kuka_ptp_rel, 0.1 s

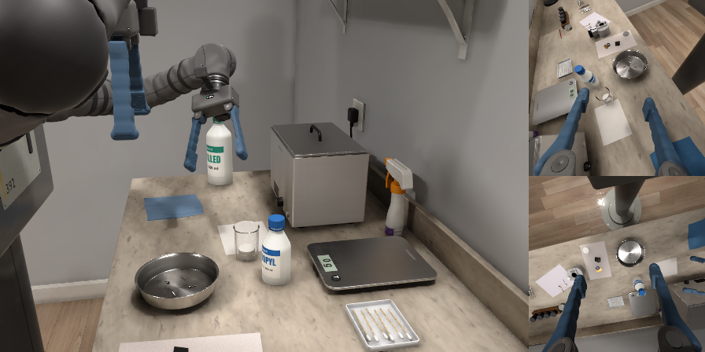R joints 119 36 -72 118 -102 136 -139, 319 -118 346, 0 0 -100, 0 100 0, 124. L joints 65 61 -50 117 -91 91 -92, 436 148 192, -4 -71 -70, -89 35 -30, 107. Camera 433 -803 511, 10 93 -36, 99 -11 0

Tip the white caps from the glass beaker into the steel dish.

L: PTP_REL {A1 -2.57, A2 0.92, A3 0.74, A4 0.71, A5 0.70, A6 -3.54, A7 2.57}
